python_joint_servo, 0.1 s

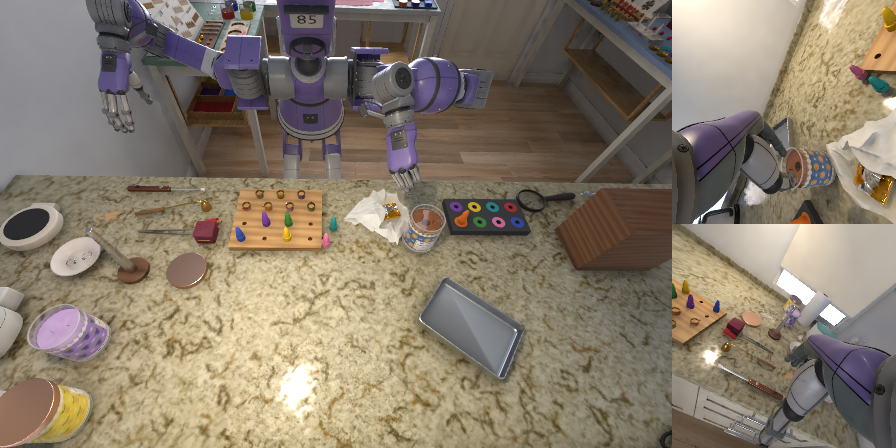R joints 110 119 -36 121 109 -86 18, 297 -437 207, 0 0 -100, 99 -12 0, 96, tips 15 -12 123, 21 106 124, 4 106 125, -13 107 122. L joints 145 53 -84 117 68 -99 34, 523 235 173, 10 48 -87, -97 24 2, 16, tips 15 -25 124, 15 -68 125, 7 -44 73, -10 -40 66. Torso joints 330. Base. Camera 1003 16 694, -57 6 -82, 5 100 4
right.servo_j([1.924, 2.077, -0.626, 2.114, 1.898, -1.508, 0.315])
right.gripper.move(0.096)
right.move_thumb(0.015, -0.012, 0.123)
right.move_index(0.021, 0.106, 0.124)
right.move_middle(0.004, 0.106, 0.125)
right.move_ring(-0.013, 0.107, 0.122)
left.servo_j([2.537, 0.925, -1.460, 2.041, 1.189, -1.722, 0.592])
left.gripper.move(0.016)
left.move_thumb(0.015, -0.025, 0.124)
left.move_index(0.015, -0.068, 0.125)
left.move_middle(0.007, -0.044, 0.073)
left.move_ring(-0.010, -0.040, 0.066)
torso.move(0.330)
base.move(0.000, 0.000, 0.000)

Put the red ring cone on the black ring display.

right.servo_j([1.925, 2.077, -0.627, 2.113, 1.899, -1.508, 0.314])
left.servo_j([2.538, 0.765, -1.428, 1.966, 1.275, -1.755, 0.798])
left.gripper.move(0.015)
left.move_thumb(0.015, -0.026, 0.124)
left.move_middle(0.007, -0.043, 0.074)
